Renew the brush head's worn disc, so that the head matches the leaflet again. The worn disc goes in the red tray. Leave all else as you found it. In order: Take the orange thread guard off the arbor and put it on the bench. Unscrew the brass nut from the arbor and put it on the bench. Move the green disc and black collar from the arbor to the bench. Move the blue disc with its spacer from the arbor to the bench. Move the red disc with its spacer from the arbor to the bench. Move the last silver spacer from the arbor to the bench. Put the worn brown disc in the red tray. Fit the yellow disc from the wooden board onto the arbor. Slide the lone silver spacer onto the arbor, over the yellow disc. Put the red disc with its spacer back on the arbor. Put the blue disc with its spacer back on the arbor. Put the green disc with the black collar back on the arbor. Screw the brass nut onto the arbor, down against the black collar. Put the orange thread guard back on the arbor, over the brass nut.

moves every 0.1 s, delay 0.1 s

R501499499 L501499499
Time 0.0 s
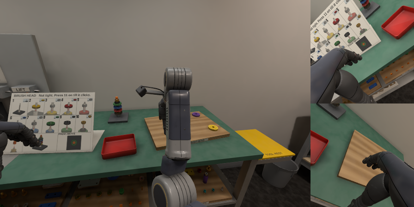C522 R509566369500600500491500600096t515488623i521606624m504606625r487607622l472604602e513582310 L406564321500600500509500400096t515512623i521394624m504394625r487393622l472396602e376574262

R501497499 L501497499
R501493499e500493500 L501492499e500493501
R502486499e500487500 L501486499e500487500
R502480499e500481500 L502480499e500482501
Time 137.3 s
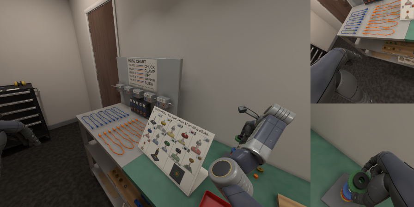C522 R612600389478597514554500584033t515514624i514579625m506545562r490543556l478542551e555585320 L406563321500600500509500400096t515512623i521394624m504394625r487393622l472396602e376573262

R500515498
R500518499
R500517499
R500513499
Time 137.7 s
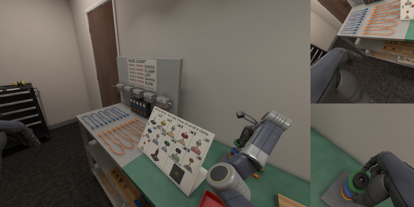C522 R612607389478597514555501584033t515514624i514579625m506545562r490543556l478542551e554590319 L406563321500600500509500400096t515512623i521394624m504394625r487393622l472396602e376573262

R500511499
R500511498t501518497i503482497
R500507498t500506500i501494500
Rt500499500i500501500
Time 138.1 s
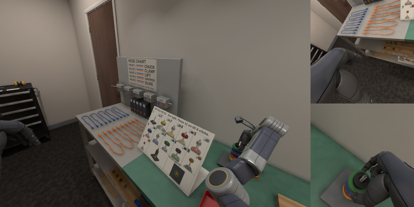C522 R612613389478597514555501584033t515514624i515579625m506545562r490543556l478542551e553593318 L406563321500600500509500400096t515512623i521394624m504394625r487393622l472396602e376573262

Rt500498500i499502500
R500499499t500494500i499506500m500500501r500499501l500499501
Rt500492500i500508500m500499505r500498504l500498502
Rt500494500m500498507r500499503l500499502
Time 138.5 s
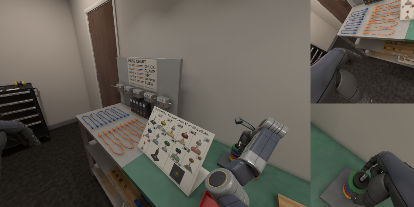C522 R612613389478597514555500584037t515512624i514582625m506545562r490543556l478542551e553593318 L406563321500600500509500400096t515512623i521394624m504394625r487393622l472396602e376573262

Rt500497500i501503500m500498508r500498506l501498505
Rm500500506r500499505l500500504
Rm500501504r500500504l500500503
Rm500501503r500500502l500500502
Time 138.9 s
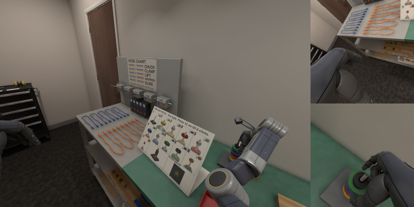C522 R612613389478597514555500584044t515506624i515588625m506543571r490540562l478540556e553593318 L406563321500600500509500400096t515512623i521394624m504394625r487393622l472396602e376573262

Rr500500502
hold
R501498499r500500502l500500501
R503489498
R508480496499499498500t500504500i500496500l501499501
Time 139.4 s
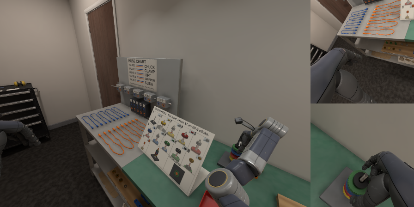C522 R613612389478597514555501584045t515506624i515588625m506544574r490541566l478540559e554592318 L406563321500600500509500400096t515512623i521394624m504394625r487393622l472396602e376573262

R519480493498496496500t500505500
R530485490496493493500t500505500i500495500e524484502
R538496488495492491500t500504500i500495500e528487500
R541507487495491491500t500504500
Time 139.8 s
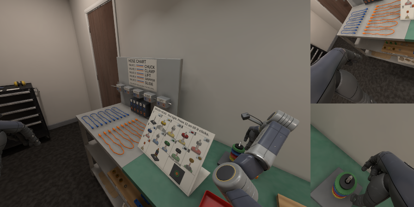C522 R623605386486599508548500588038t515511624i515583625m506544574r490541566l479539559e564586319 L406563321500600500509500400096t515512623i521394624m504394625r487393622l472396602e376573262

R539520487496492491500t500504500i500496500m500500499r500500499
R533529489497493492500t500501500i500499500m500499500r500499500
R522538492498495494500t500502500i500496500m500500499r500500499
R514542494499497496500t501500500i500501500m500500501r499500500
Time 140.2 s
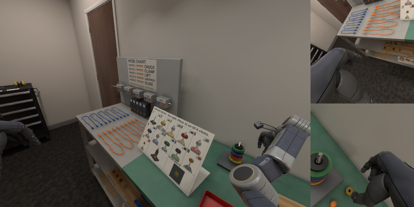C522 R639615381497600500538501593032t515514624i515579626m506543574r490540566l479539559e573590315 L406563321500600500509500400096t515512623i521394624m504394625r487393622l472396602e376573262

R507537496t501500500i500501500r499500500
R502526498t500499500r500500501
R500513499
hold
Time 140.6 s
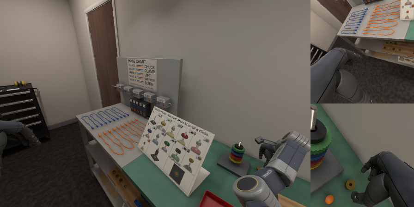C522 R642630380500600500536501593032t515514624i515579626m506544575r490540566l479539559e573596313 L406563321500600500509500400096t515512623i521394624m504394625r487393622l472396602e376573262

hold
hold
hold
R500513499t500504500i500496500
R500525499t500505500i500495500
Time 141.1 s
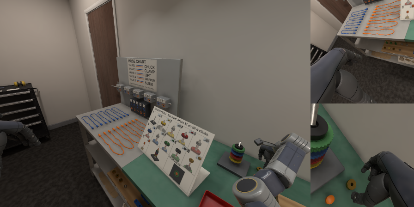C522 R642630380500600500536500593032t515514624i515579626m506544575r490540567l479539559e573596313 L406563321500600500509500400096t515512623i521394624m504394625r487393622l472396602e376573262

R500526498t500505500i500495500e498508497
R500520499t500502500m500500499r500500499
R499510499t500506499i500493499m500500498r500500498l500501499
R500502498t500501500i500497500m500500499r500500499l500501500
